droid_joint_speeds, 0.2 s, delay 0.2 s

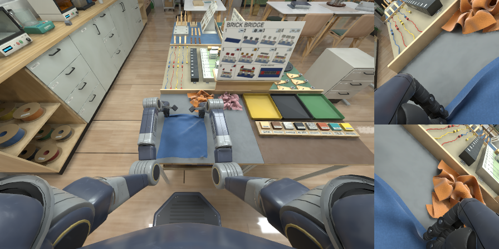R joints -22 34 19 67 -8 -62 -5, 625 -95 16, 1 0 -100, 99 15 1, 0, tips 16 41 125, 27 49 125, 5 49 125, -10 42 57, -22 41 52. L joints -17 35 20 65 -5 -62 -11, 634 133 16, 1 -1 -100, -99 15 -1, 0, tips 15 -38 125, 24 -47 124, 6 -49 126, -10 -40 58, -21 -40 52. Torso joints 533. Base. Head 0 54. Camera 105 0 645, 58 0 -81, 0 -100 0

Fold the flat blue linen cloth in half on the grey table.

[-0.11, 0.04, 0.15, 0.21, -0.06, -0.22, -0.07, 1.00, 0.000, 0.000, 0.000, 0.000, 0.000, 0.000, 0.000, 0.000, 0.000, 0.000, 0.000, 0.000, 0.000, 0.000, 0.000, -0.01, 0.00, 0.00, 0.04, 0.01, -0.03, 0.01, 1.00, 0.000, 0.000, 0.000, 0.000, 0.000, 0.000, 0.000, 0.000, 0.000, 0.002, -0.009, -0.004, 0.000, 0.000, 0.000, 0.000, 0.000, 0.000, 0.00, 0.00, 0.00]
